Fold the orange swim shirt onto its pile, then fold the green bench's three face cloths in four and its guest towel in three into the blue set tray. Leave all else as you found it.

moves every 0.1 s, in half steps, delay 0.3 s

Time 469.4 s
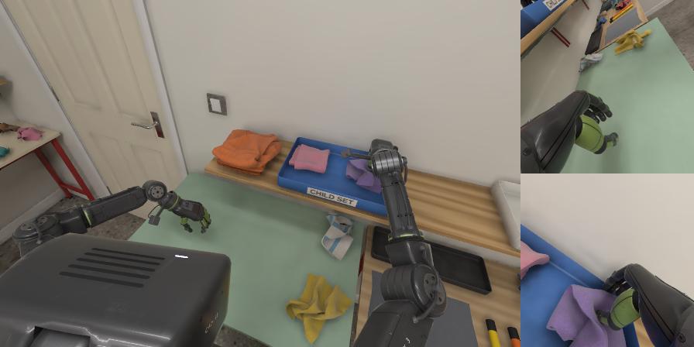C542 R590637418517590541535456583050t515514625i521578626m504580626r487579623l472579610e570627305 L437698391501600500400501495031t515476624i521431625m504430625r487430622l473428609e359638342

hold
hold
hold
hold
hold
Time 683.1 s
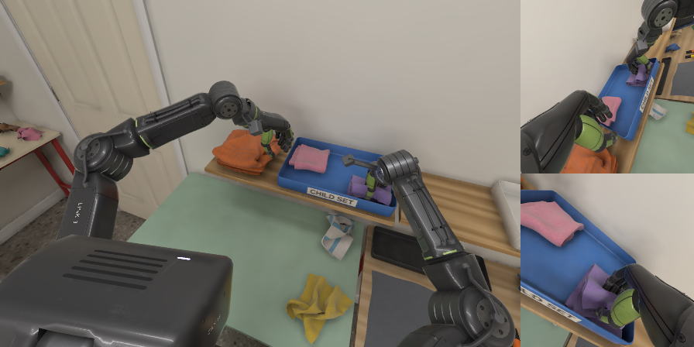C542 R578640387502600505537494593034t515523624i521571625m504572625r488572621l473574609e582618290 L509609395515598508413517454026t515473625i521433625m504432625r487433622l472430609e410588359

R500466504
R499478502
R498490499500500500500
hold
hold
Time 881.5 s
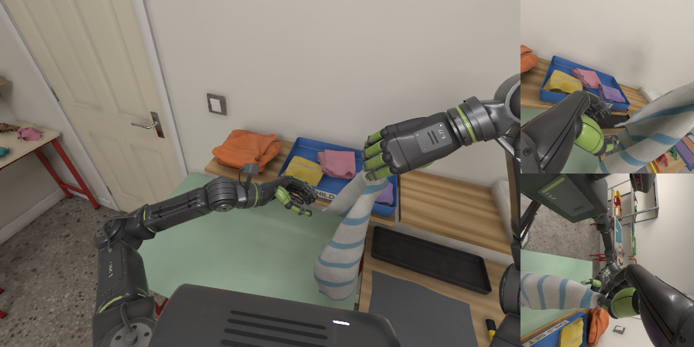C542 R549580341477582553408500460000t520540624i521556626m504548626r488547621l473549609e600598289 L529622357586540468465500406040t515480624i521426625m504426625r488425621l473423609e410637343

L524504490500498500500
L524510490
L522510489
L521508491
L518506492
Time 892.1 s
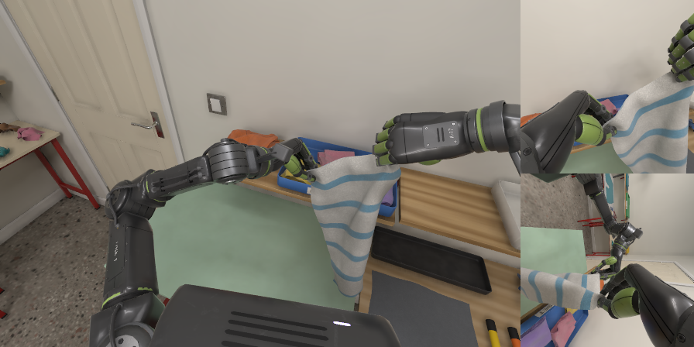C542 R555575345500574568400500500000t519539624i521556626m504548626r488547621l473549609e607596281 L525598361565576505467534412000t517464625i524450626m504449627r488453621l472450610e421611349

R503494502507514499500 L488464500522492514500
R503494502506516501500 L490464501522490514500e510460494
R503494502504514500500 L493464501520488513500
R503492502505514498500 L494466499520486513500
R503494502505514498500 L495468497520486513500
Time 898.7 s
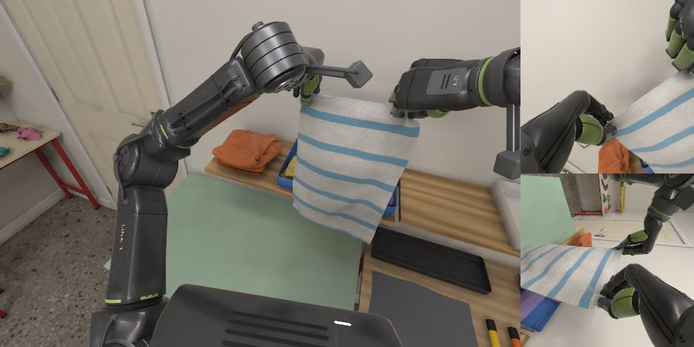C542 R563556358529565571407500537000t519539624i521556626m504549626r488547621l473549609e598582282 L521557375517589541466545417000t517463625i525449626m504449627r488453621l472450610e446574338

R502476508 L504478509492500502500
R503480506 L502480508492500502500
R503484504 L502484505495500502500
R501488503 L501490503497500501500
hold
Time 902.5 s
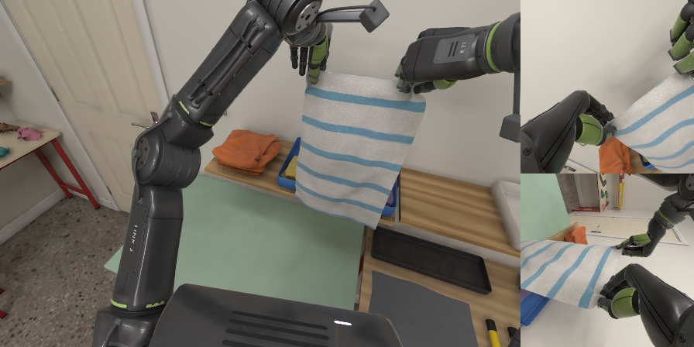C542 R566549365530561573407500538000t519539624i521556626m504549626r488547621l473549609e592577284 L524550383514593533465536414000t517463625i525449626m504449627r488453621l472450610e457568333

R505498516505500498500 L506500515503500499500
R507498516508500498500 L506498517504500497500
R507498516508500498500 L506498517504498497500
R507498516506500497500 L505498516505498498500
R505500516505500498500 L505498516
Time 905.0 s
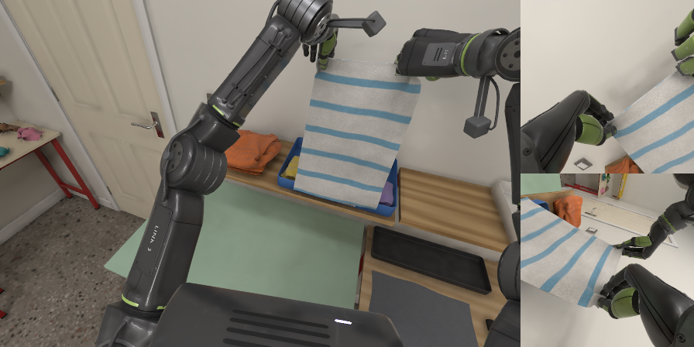C542 R575550386534540585407500538000t519539624i521556626m504549626r488547621l473549609e590583289 L533551403518588545467548419000t517463625i525449626m504449627r488453621l472450610e467571334

hold
L495500497
hold
hold
L497498496
hold
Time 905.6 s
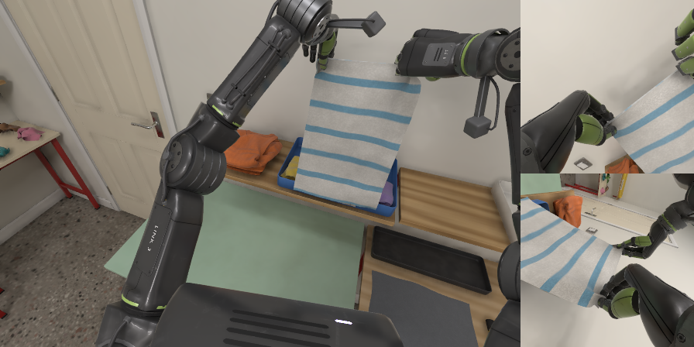C542 R575550386534540585407500538000t519539624i521556626m504549626r488547621l473549609e590583289 L532551403518588545467548419000t517463625i525449626m504449627r488453621l472450610e466572334

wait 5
R500498500503500499500 L498498499503500499500
R501498503 L501498503504500497500
R503500506504500497500 L502500508504500497500
R503500511506500497500 L503500511506500497500
R504500514508500498500 L504500514509500496500
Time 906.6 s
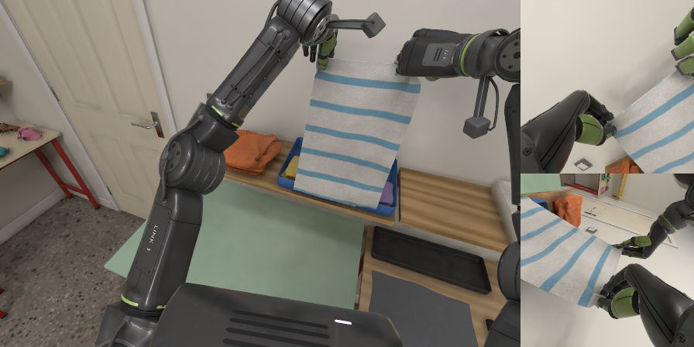C542 R575550387535539585407500538000t519539624i521556626m504549626r488547621l473549609e590583289 L533551404518587546468550419000t517463625i525449626m504449627r488453621l472450610e466572334

R504498514508500498500 L503500515509500496500
R506498515509502496500 L504500514509502496500
R506500515509502496500 L505500512509502496500e497506505
R506502515509500496500 L504500514509500496500e500502504
R507500513508500498500 L504498514509500496500
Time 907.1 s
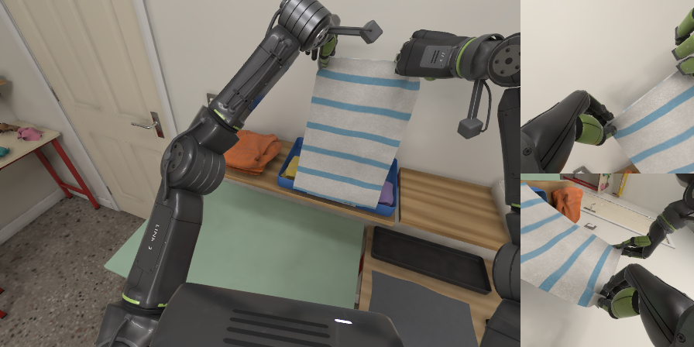C542 R577550391536533587407500538000t519539624i521556626m504549626r488547621l473549609e590585291 L535551408521583552469556423000t517463625i525449626m504449627r488453621l472450610e465575336

R507500513508500498500 L506500515509500496500
R507500516509500496500 L506500515509500496500
R506502517507500495500 L505500516511500497500
R506500515506500497500 L503500515511500497500
R503500511508500498500 L502500513508500498500
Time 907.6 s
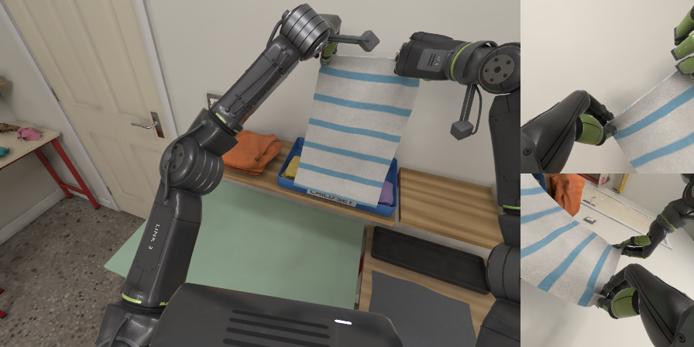C542 R579550396537525590408500538000t519539624i521556626m504549626r488547621l473549609e590588292 L537551413524578558471563428000t517463625i525449626m504449627r488453621l472450610e465576338

R503498511508500498500 L503498511506500497500
R503498506506500497500 L503498506506500497500
R503500504 L503500504
R500500500 L499498502503500499500
hold
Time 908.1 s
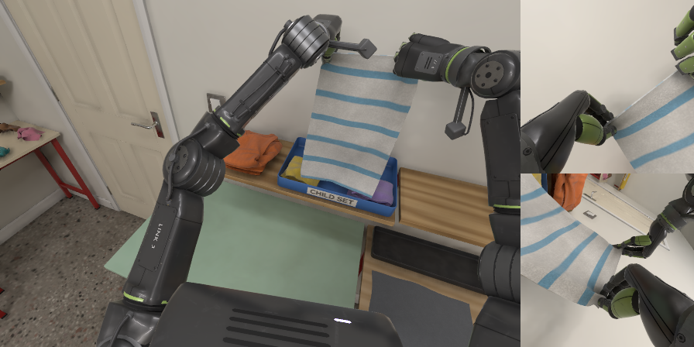C542 R581551400537518591407500538000t519539624i521556626m504549626r488547621l473549609e589589294 L539551418526572564473569433000t517463625i525449626m504449627r488453621l472450610e465578339

R497496496
hold
hold
hold
hold
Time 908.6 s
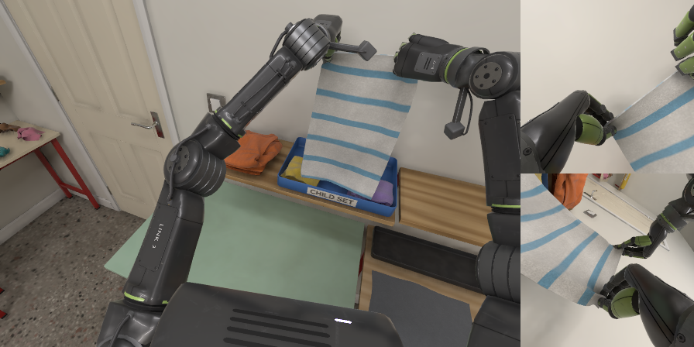C542 R581551401537518591407500538000t519539624i521556626m504549626r488547621l473549609e589589294 L539551418526572564473570434000t517463625i525449626m504449627r488453621l472450610e465579339

hold
hold
hold
hold
hold
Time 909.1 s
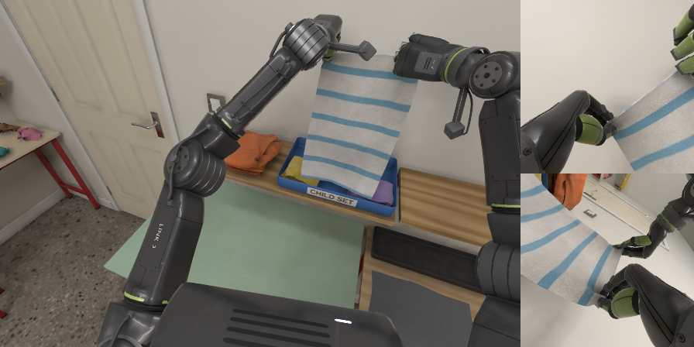C542 R581551401537518591407500538000t519539624i521556626m504549626r488547621l473549609e589589294 L539551418526572564473570434000t517463625i525449626m504449627r488453621l472450610e465579339

hold
hold
hold
hold
R499502497 L498502499
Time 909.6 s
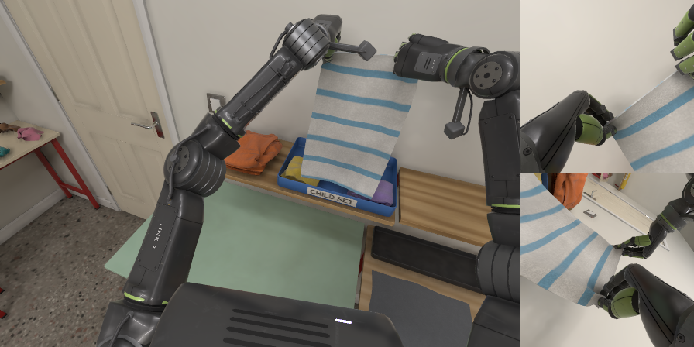C542 R581551401537518591407500538000t519539624i521556626m504549626r488547621l473549609e589589294 L539551418526572564473570434000t517463625i525449626m504449627r488453621l472450610e465579339

R500506500 L500506500
R503508504 L501510503501500498500
R502510505 L500512504503500499500
R501514507502500501500 L501514507503500499500
R502516508 L501514507503500499500
R505518507 L501516507503500499500
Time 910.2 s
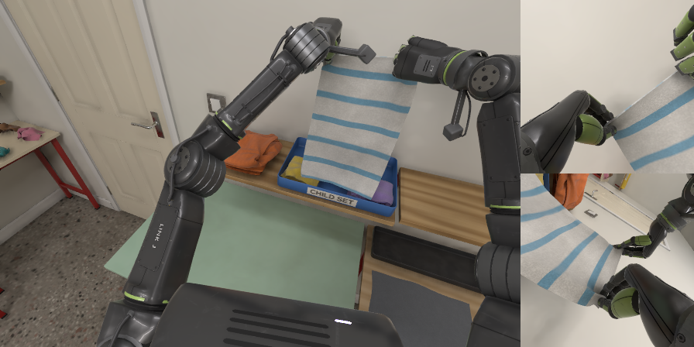C542 R581553402537518591407500538000t519539624i521556626m504549626r488547621l473549609e589591294 L540554419527571565473570434000t517463625i525449626m504449627r488453621l472450610e464580340

R503516506 L501518507503500499500
R502516508e499506502 L502516508
R502516508 L502516508504500497500
R503516506 L502518508
R502518508 L501518507
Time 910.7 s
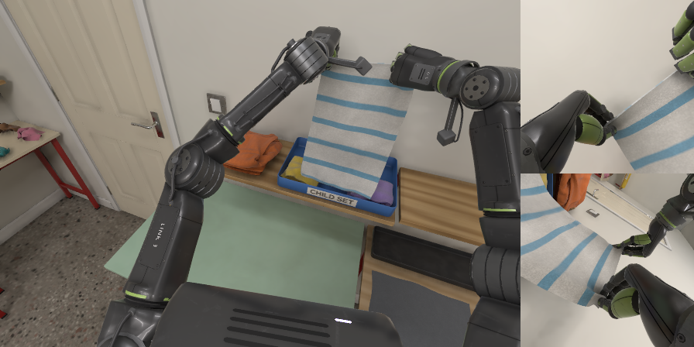C542 R583558405537517591407500538000t519539624i521556626m504549626r488547621l473549609e590594295 L541558422527570566473572436000t517463625i525449626m504449627r488453621l472450610e464583343

R502518508 L501516507503500499500
R502516505 L501518507
R502516505503502499500 L501518507
R503518506 L502516505503500499500
R503518506 L502518505
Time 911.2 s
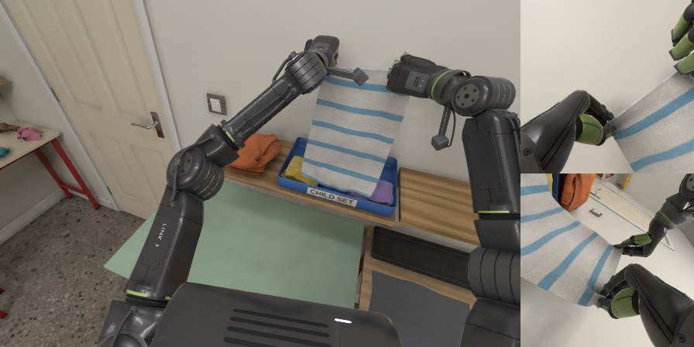C542 R584563408537517591407500538000t519539624i521556626m504549626r488547621l473549609e590596296 L542564426528568568474573437000t517463625i525449626m504449627r488453621l472450610e463587345

R502516505 L501518507
R502518505 L501516507503500499500
R502518505 L502518505
R503518504 L502518505501500498500
R501518503 L501518503
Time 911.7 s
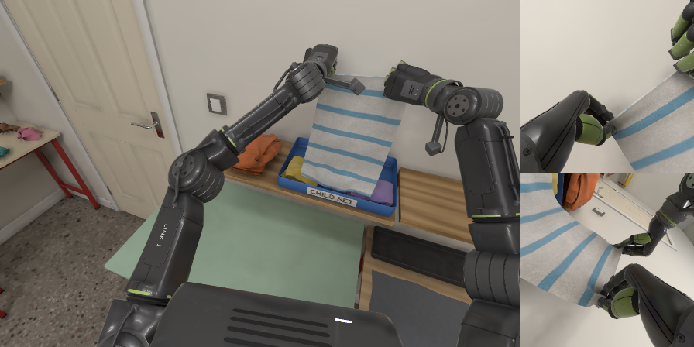C542 R585569411538516591408500539000t519539624i521556626m504549626r488547621l473549609e591600297 L543570428528566569475575439000t517463625i525449626m504449627r488453621l472450610e462591346

R500518500498500499500 L500518500e498506503
R500518496497500501500 L499520497499500502500
R498516492494500503500 L495516493496500503500
R495516488491500504500 L494516490494500503500
R494512485488500505500 L493514487492500502500
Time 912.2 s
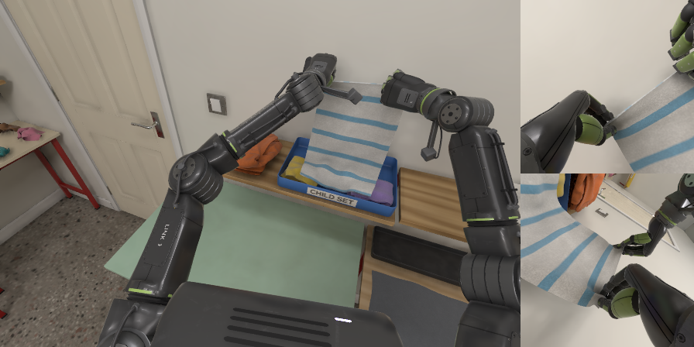C542 R585574412538517591408500538000t519539624i521556626m504549626r488547621l473549609e592603297 L544575429529566569475575439000t517463625i525449626m504449627r488453621l472450610e461593348

R495512484488500505500 L494514483492500502500
R493510480488500505500 L492512482491500504500
R493512480485500506500 L492510482491500504500
R494512483485500506500 L493510484491500504500
R493510484486500504500 L493512484489500503500
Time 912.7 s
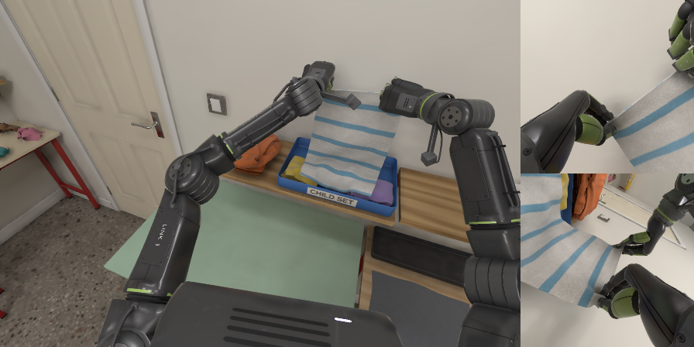C542 R584579408537529588408500538000t519539624i521556626m504549626r488547621l473549609e594603296 L542580426526573563472569433000t517463625i525449626m504449627r488453621l472450610e459594348

R494512483486500504500 L494512483489500503500
R492512482487500507500 L492512482491500504500
R494510483488500505500 L492512482491500504500
R494510483488500505500 L494512483491500504500
R494510483488500505500 L493512484491500504500
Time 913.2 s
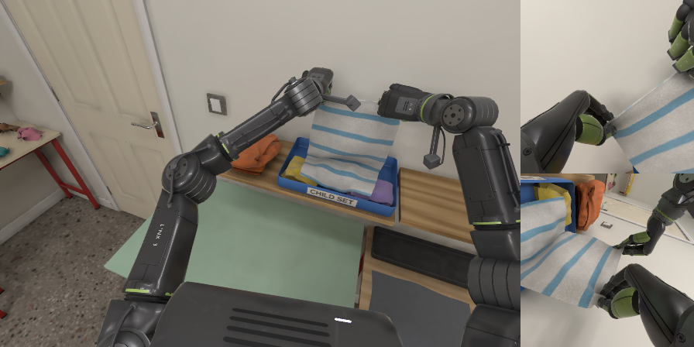C542 R582583405535541584408500538000t519539624i521556626m504549626r488547621l473549609e594602296 L540583422524578557470562427000t517463625i525449626m504449627r488453621l472450610e457594348

R494510483486500504500 L493512484488500505500
R494510483485500506500 L494512483486500504500
R492512482487500507500 L494510483488500505500
R494512483488500505500 L493510484488500505500
R494512483488500505500 L494512483486500504500
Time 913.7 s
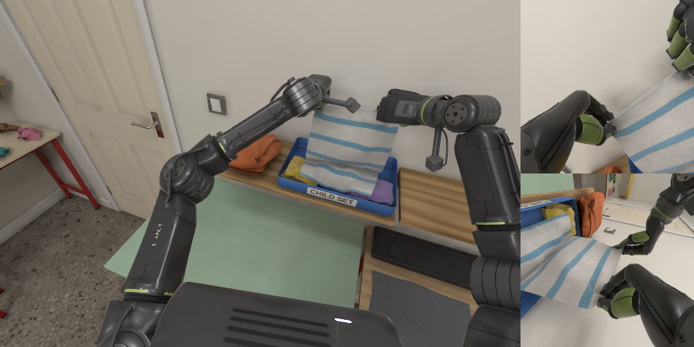C542 R581587401532553579407500538000t519539624i521556626m504549626r488547621l473549609e594601295 L539588418521585549468553422000t517463625i525449626m504449627r488453621l472450610e456594349

R494510483488500505500 L494512483487500507500
R494510483488500505500 L493512484487500507500
R494510483488500505500 L494510485488500505500
R494510485489502503500 L494510485489500503500
R495506488492500502500 L495506488492500502500
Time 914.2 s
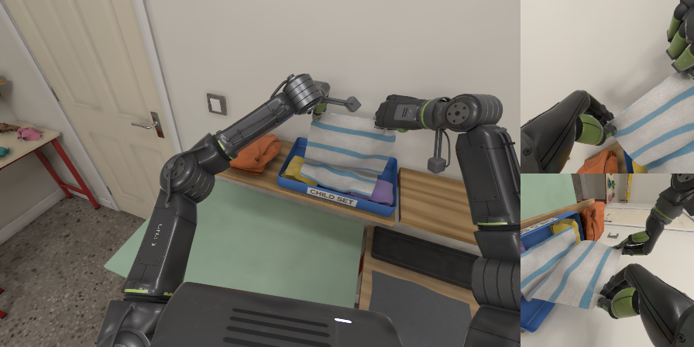C542 R579591397529562572407499538000t519539624i521556626m504549626r488547621l473549609e595601295 L537592414516591539466542416000t517463625i525449626m504449627r488453621l472450610e457593348

R496504491495500502500 L495504493495500502500
hold
L497500496
hold
hold
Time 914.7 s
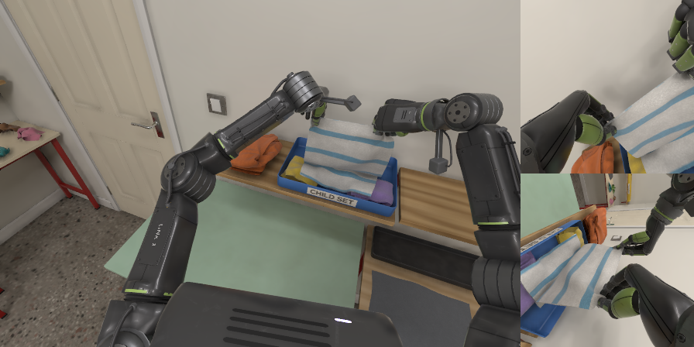C542 R578593395528568568408500538000t519539624i521556626m504549626r488547621l473549609e595601295 L536594412514593533465536413000t517463625i525449626m504449627r488453621l472450610e457593348

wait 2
R497500494497500501500 L497500494499500502500
R496502491496500503500 L496502491e501494498
R495502488495500502500e499494497 L496504491497500501500
R496506486495500502500 L495504488495500502500
R495506484494500503500 L494506485495500502500
R495510484491500504500 L493508484495500502500
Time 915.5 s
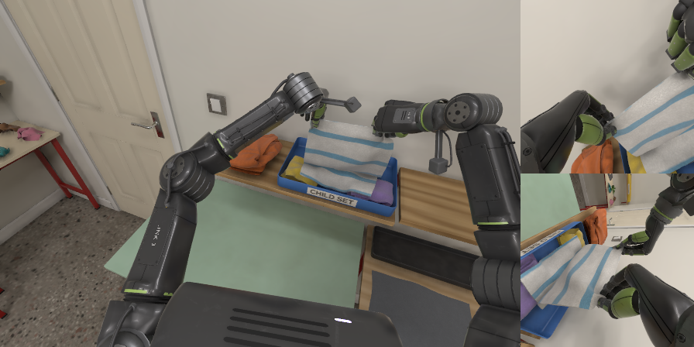C542 R578594394527570566408500538000t519539624i521556626m504549626r488547621l473549609e595601295 L536595411513594532465534413000t517463625i525449626m504449627r488453621l472450610e457592348

R495508484491500504500 L493510484494500503500
R493508484491500504500 L493508484494500503500
R494508483492500502500 L493508484494502503500
R495508484492500502500 L493510484495500502500
R495510484489500503500 L494510485495500502500
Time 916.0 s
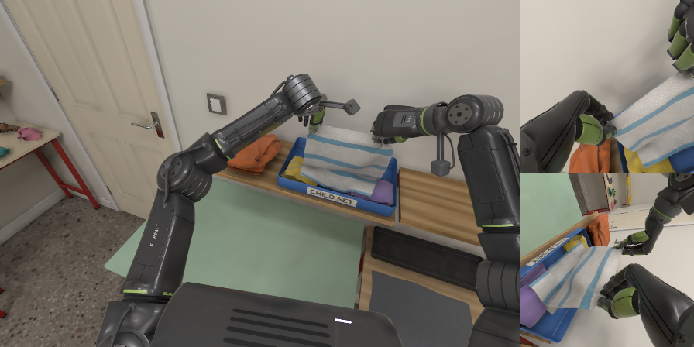C542 R576597390524576560408499538000t519539624i521556626m504549626r488547621l473549609e596601294 L534598407511596526464528411000t517463625i525449626m504449627r488453621l472450610e455593348

R495510484491500504500 L494510485494500503500
R493508484492500502500 L493510484494500503500
R494508485492500502500 L493510484494500503500
R493508484494500503500 L493510484494500503500
R494510483494500503500 L493510484495500502500
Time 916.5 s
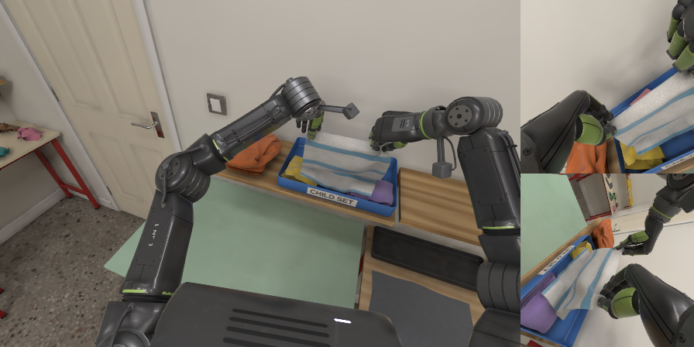C542 R575600386522581555408500538000t519539624i521556626m504549626r488547621l473549609e597602293 L533601404509597521463523410000t517463625i525449626m504449627r488453621l472450610e454594349

R495510484492500502500 L494510485495500502500
R494510485492500502500 L494510485494500503500
R494510485494500503500 L494508485495500502500
R496508486495500502500 L493508487495500502500
R497506489 L494506490
